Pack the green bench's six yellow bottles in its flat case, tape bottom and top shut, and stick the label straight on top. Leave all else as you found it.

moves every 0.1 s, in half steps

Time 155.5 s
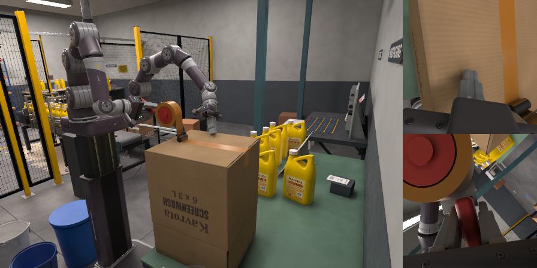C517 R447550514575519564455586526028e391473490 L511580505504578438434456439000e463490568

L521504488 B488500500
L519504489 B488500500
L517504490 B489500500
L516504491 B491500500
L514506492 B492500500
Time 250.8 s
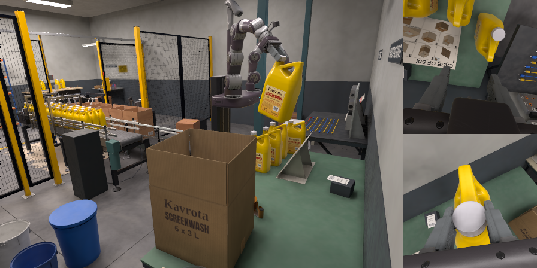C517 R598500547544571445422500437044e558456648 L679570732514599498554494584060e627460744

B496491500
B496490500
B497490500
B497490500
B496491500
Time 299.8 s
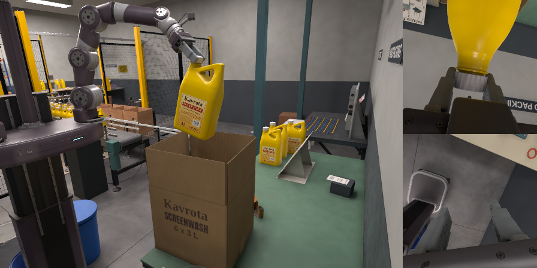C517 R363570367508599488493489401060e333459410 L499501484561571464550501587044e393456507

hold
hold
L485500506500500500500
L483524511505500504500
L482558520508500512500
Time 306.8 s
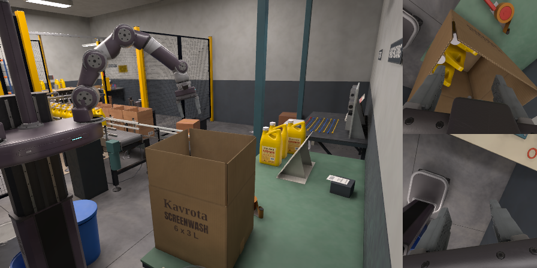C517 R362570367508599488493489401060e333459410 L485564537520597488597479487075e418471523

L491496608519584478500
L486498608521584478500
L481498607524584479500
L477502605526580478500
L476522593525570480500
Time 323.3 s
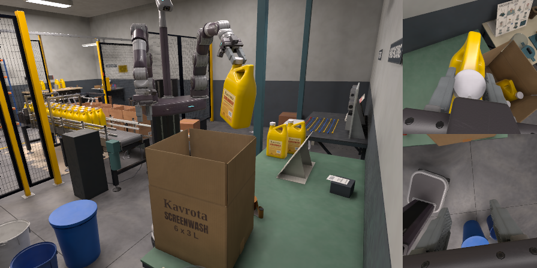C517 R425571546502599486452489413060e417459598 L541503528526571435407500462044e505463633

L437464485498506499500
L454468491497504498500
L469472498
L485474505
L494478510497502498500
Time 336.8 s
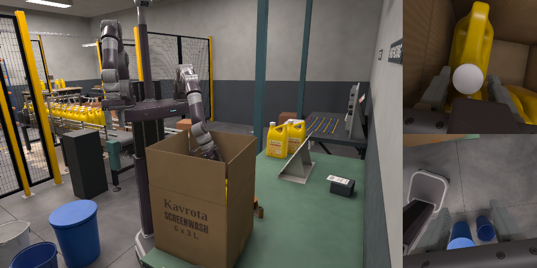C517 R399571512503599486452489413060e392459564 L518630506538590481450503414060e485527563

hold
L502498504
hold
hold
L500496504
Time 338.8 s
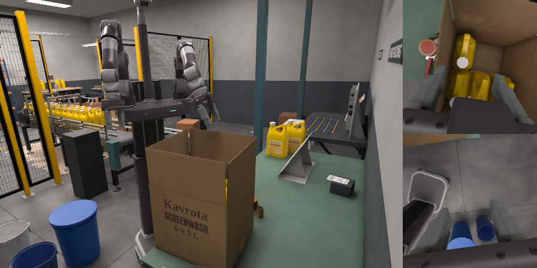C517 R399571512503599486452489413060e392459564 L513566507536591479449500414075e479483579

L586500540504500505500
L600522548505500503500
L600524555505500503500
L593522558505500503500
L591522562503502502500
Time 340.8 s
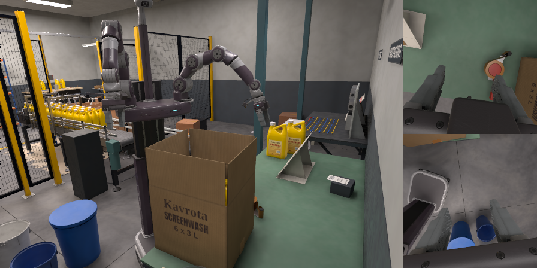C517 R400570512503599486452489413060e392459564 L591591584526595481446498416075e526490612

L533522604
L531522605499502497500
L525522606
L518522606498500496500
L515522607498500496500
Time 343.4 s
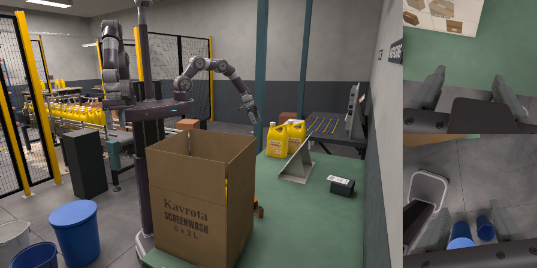C517 R400571513503599486452489413060e392459565 L597609662535591476443500418075e531507660

B485526500
B481535500
B476543501
B472549501
B469554501
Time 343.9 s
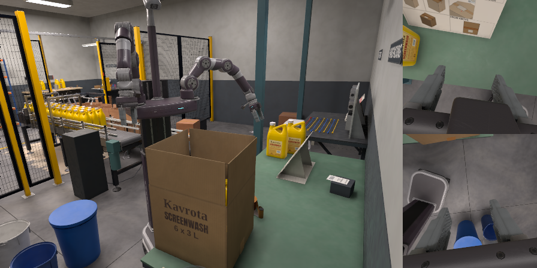C517 R411571532503599486452489413060e403459584 L608609682535591476443500418075e542507679

B467557501
B466560501
B465561500
B465561500
B467559501
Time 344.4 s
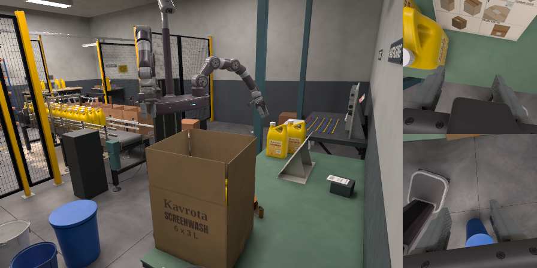C517 R429570564502599486452489413060e421459615 L625609714535591476443500418075e560507711

B469556501
B471551501
B474544501
L494496494 B479537500
B484529500
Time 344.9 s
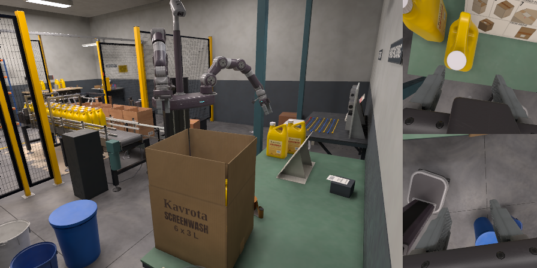C517 R444570590502599486453488413060e435459640 L640609741535591476443500418075e573507736

B489520500
B494511500
hold
hold
hold
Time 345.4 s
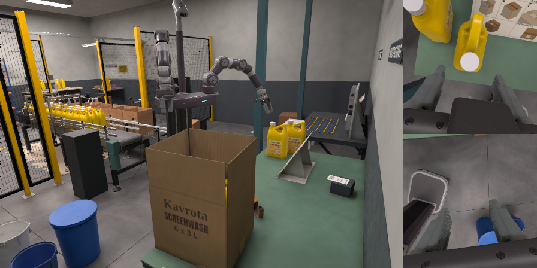C517 R447570595503599486452489413060e439459646 L643609745535591476443500418075e577507742

hold
hold
hold
hold
hold
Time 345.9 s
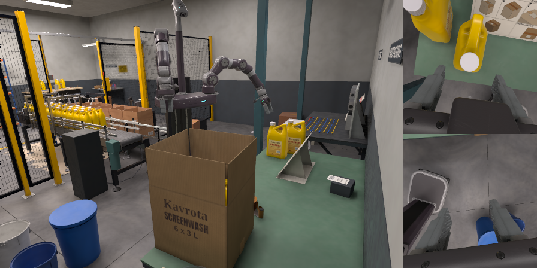C517 R447570595502599486453489413060e439459646 L643610745535591476443500418075e577507742

hold
hold
L507540492500502500500
L517578487
L518586485500502500500
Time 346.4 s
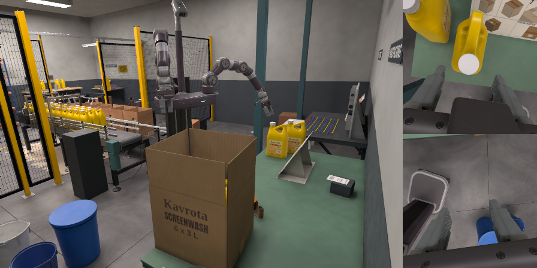C517 R447570595503599486452489413060e439459646 L644617744534591475442499418075e580514742

L516568489501502498500
L511554490
L508546491
L508542491
L510540492
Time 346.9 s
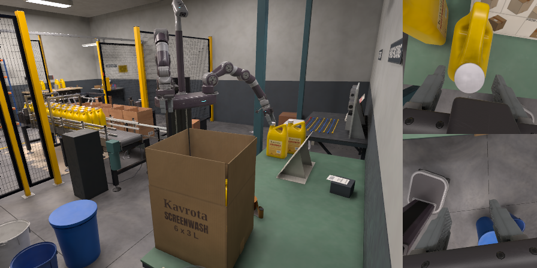C517 R447570595503599486452489413060e439459646 L648632741534591475442500419075e584528741

L506526494
hold
hold
hold
hold
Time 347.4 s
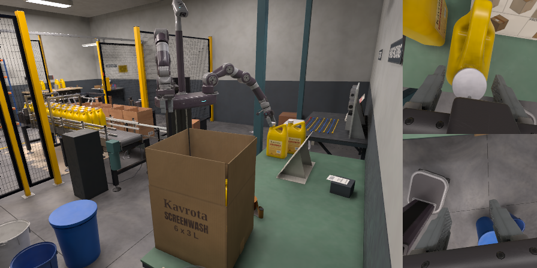C517 R447570595503599486453489413060e439459646 L649636740534591475442500419075e584532740

L498498499500500500460
L500498500500500500460
L499498502500500500460
L497498501500500500460
L497498501501500498490
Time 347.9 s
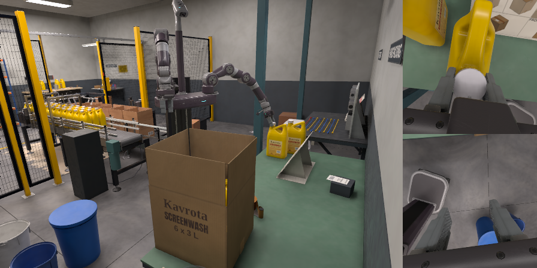C517 R447570595503599486453489413060e439459646 L649636740534591475442500419044e584532740

L497498501500500500490
L497498501500500500490
hold
hold
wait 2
L507492492
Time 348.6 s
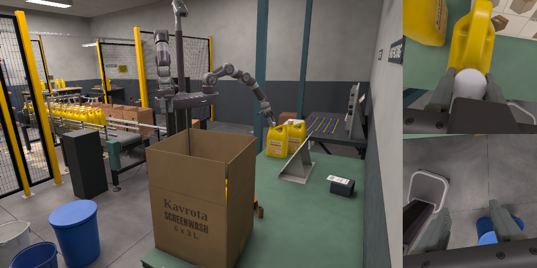C517 R447570595503599486453489413060e439459646 L649636740534591475442500419044e584532740

L518486485
L532478475
L542472469
L544472466
L542472469
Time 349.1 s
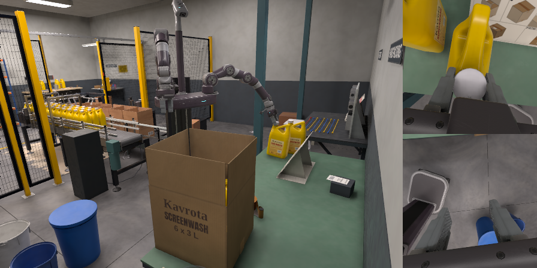C517 R447570595503599486453489413060e439459646 L656633735533591476442500419044e588532737

L531472477
L521468485
L512464491
L508454495
L501436498
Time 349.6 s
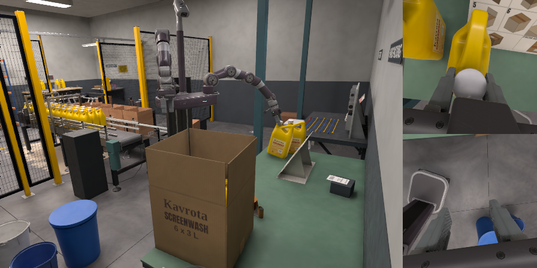C517 R448570595502599486453489413060e438459646 L662631731532592476442499419044e590531734

L497420501
L490396505
L491392506
L497382505
L496380502
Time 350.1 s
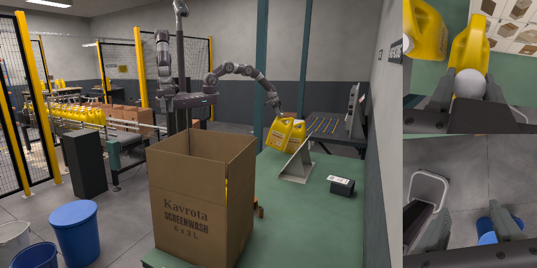C517 R447570595502599486452489413060e438459646 L662612731534591476442500419044e587516733

L497364501
L495360501
L493358503
L492358502498502496500
L493358503493500489500
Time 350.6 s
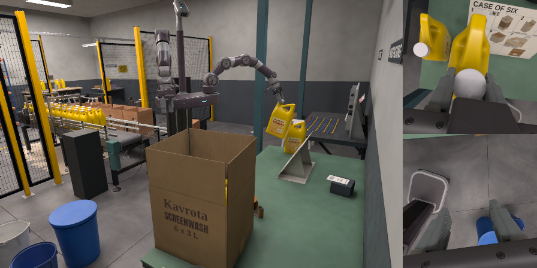C517 R448570595502599486453489413060e438459646 L662583731533591475441500419044e581497732

L496360502488500481500
L497366501486500477500
L496376495484500476500
L493394484486500477500
L489412472489502484500
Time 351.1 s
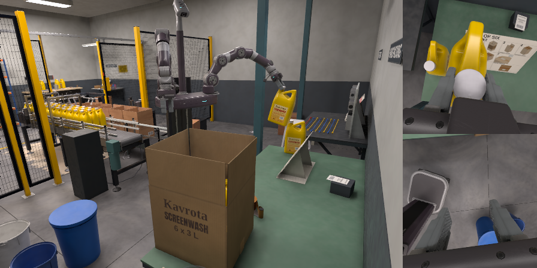C517 R448570595502599486453489413060e438459646 L663556729548581466442500419044e571484732

L487428452493504489500
L485438432492504490500
L483444412492504493500
L479446400495504497500
L477444395497504498500
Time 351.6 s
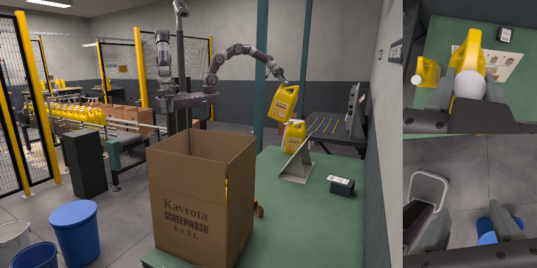C517 R448570595502599486453489413060e438459646 L662546710551577461440500420044e565477724

L474446396498506496500
L468446399499506497500
L461446402499506497500
L456446403498504499500
L453446404498506499500
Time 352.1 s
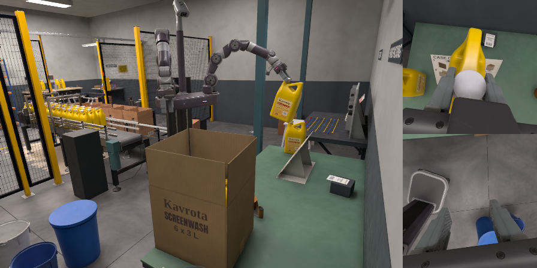C517 R448570595502599486453489413060e438459646 L656538682550577459437500423044e559472713

L451444403
L449444403499506497500
L445446406
L441446408497506498500
L435446411497506498500
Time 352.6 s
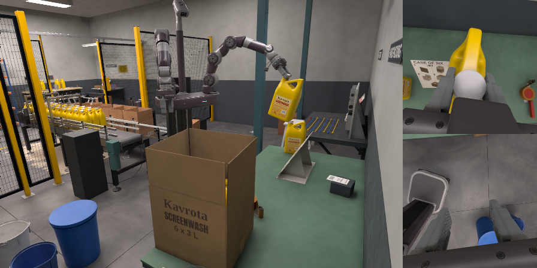C517 R448571594502599486453489413060e438459646 L645530656548577457434500425044e552467705

L430446415498506499500
L428446419498506499500
L425446419498506499500
L424446421
L420446423498506496500
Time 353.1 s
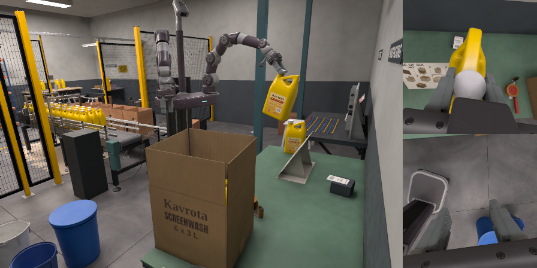C517 R448570594502599486453489413060e438459646 L628522632546577456431500428044e544464698

L415446428
L410444432498506499500
L407446437498506499500
L406446438498506499500
L404446442497506498500
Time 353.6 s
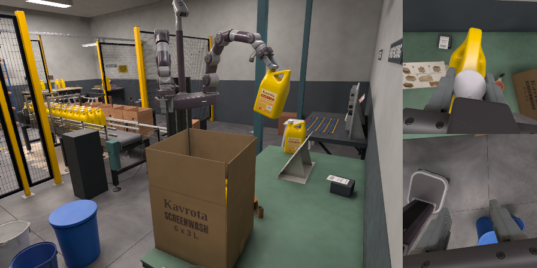C517 R448571594502599486453489413060e438459646 L607513613544577454428500431044e536462694

L402446443495506497500
L398446448491506495500
L400448453489506491500
L405452461489506491500
L412454468491506492500
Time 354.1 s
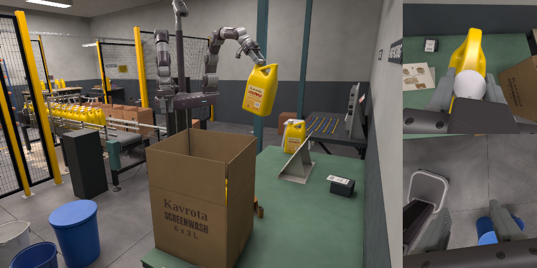C517 R447571594502599486453489413060e439459646 L583505598546573449425500434044e527460692

L426458476
L439462482496504495500
L455466489
L468472495
L483476501
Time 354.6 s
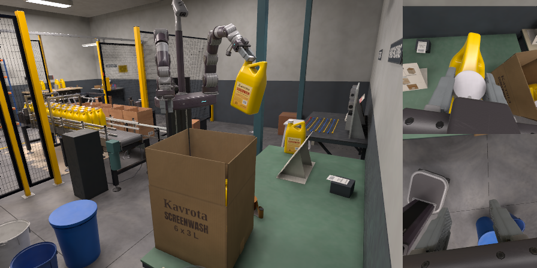C517 R447571594503599486453489413060e439459646 L569500591545571446424500435044e523460690

hold
L497480510
L495480511498502499500
hold
L494482510500500500500
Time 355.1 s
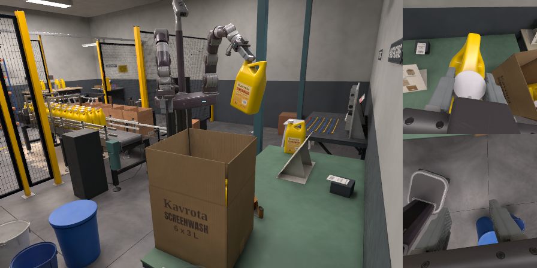C517 R447571594502599486453489413060e438459646 L569500590545570445423500436044e523460690

L492482509
hold
hold
hold
L493480512
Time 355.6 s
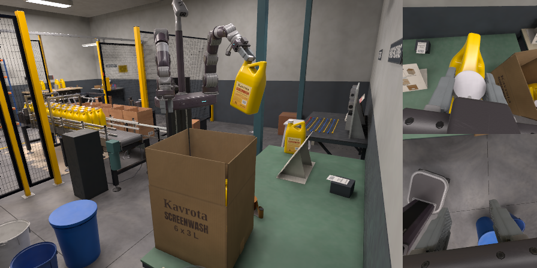C517 R447571594503599486453489413060e439459646 L569500590545571446423500436044e523461690

L492478516
hold
hold
hold
hold
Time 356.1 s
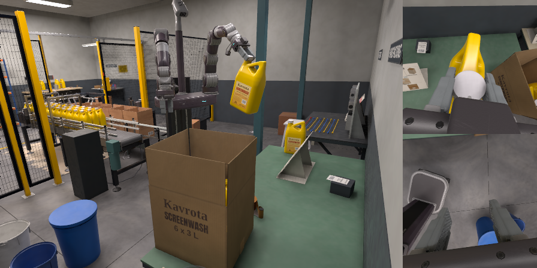C517 R447571594503599486452489413060e439459646 L569500591545571446423500436044e523460691

hold
hold
hold
L493480512
hold
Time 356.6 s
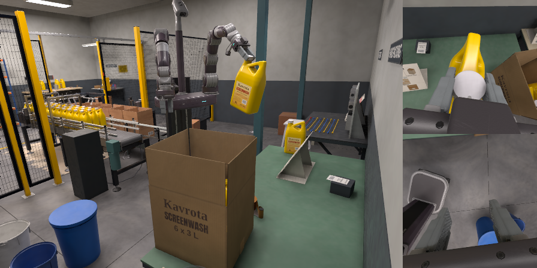C517 R447571594503599486453489413060e438459646 L569500591545571446423500436044e523460691

B501499500
B502497500
B502495500
B503494500
B504493500
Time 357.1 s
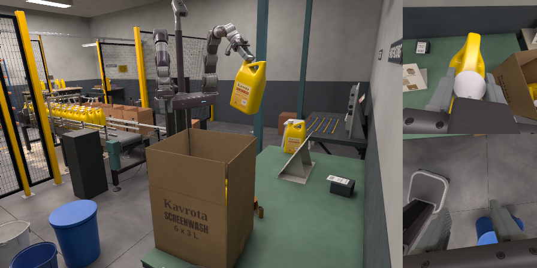C517 R446571592502599486453489413060e438459645 L568500589545571446423501436044e522460689

B504492500
B504492500
B505491500
B505491500
B505491500
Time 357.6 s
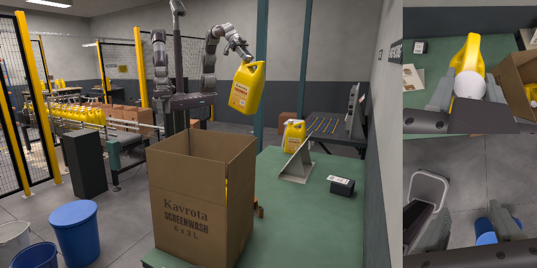C517 R443571588503599486453489413060e435459640 L565500585545571446423500436044e520460685

B505491500
B505491500
B504492500
B504493500
B503494500
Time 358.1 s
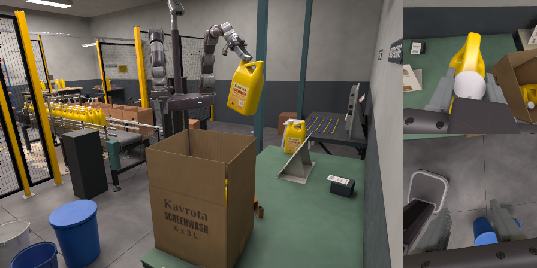C517 R441571583503599486453489413060e432459636 L563500580545571446423500436044e517460681

B503495500
B502496500
hold
B500499500
B501499500
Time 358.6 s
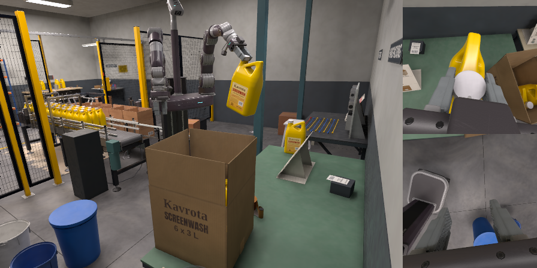C517 R440571582503599486453489413060e431459634 L562500579545571446423500436044e516460679

B501497500
B502496500
L491482506 B503495500
B504494500
B504492500
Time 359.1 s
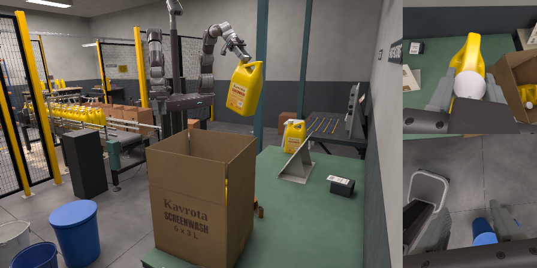C517 R439571580502599486453489413060e430459632 L561500577545571446423500436044e515460676

B504492500
B504491500
B505491500
B505491500
B505491500
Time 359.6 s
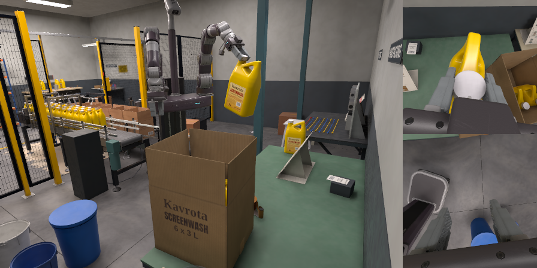C517 R436571575503599486452489413060e428459628 L558500573545571446423500436044e512460672

B505491500
B505492500
B504493500
B503493500
B502495500
